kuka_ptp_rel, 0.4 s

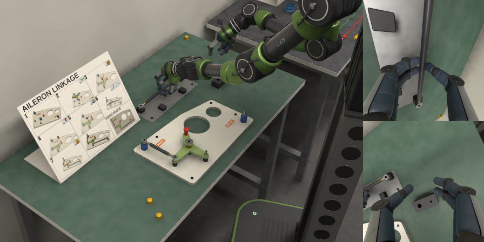R joints 35 -16 108 49 -69 82, 439 -364 116, 37 -15 -91, -66 -73 -15, 40, tips 0 -29 145, 12 28 147, -12 28 146. L joints -38 28 37 -92 -14 -82, 622 -149 36, 39 -16 -90, 84 -34 43, 8, tips 0 11 145, 12 -14 146, -12 -14 146. Torso joints 845. Base. Camera 196 1390 1270, 16 -73 -66, -97 -24 2

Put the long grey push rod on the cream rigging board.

R: PTP_REL {A1 -0.01, A2 -0.04, A3 0.05, A4 0.00, A5 0.01, A6 0.00}
R: GRIP(40.4)
L: PTP_REL {A1 0.51, A2 -10.85, A3 24.21, A4 41.50, A5 -4.45, A6 -41.60}
L: GRIP(0.0)
